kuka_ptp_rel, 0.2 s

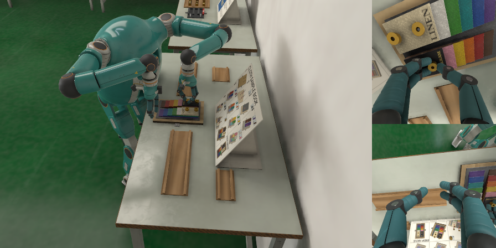R joints 93 79 -52 116 102 -99 -64, 434 -246 997, 0 1 -100, -57 82 0, 23, tips 0 -21 145, 12 19 146, -12 20 147. L joints 105 43 -74 112 -88 89 -72, 402 21 910, 0 0 -100, -96 -28 0, 9, tips 0 13 144, 12 -13 146, -12 -13 146. Torso joints 431. Base. Camera 1231 -956 1813, -50 58 -64, 75 66 1

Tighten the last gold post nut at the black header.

R: GRIP(24.0)
L: PTP_REL {A1 -0.32, A2 0.07, A3 0.53, A4 0.22, A5 -0.09, A6 0.43, A7 -21.67}
L: GRIP(0.0)
